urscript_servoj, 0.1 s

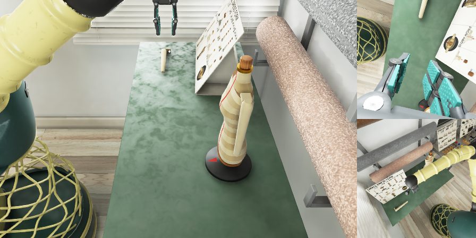R joints 134 26 62 100 128 81 -8, 685 -22 266, -1 -2 -100, 93 -36 0, 38. Torso joints 407. Base. Camera 373 -929 698, 28 70 -66, 93 -36 1
servoj([2.3366, 0.4521, 1.0902, 1.7421, 2.2276, 1.4184, -0.1382])
rq_move(168)
set_torso([0.407])
set_base([0.000, 0.000, 0.0000])

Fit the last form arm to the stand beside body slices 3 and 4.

servoj([2.2929, 0.3742, 1.0962, 1.7062, 2.2197, 1.3684, -0.1037])
set_base([0.000, 0.000, 0.0001])
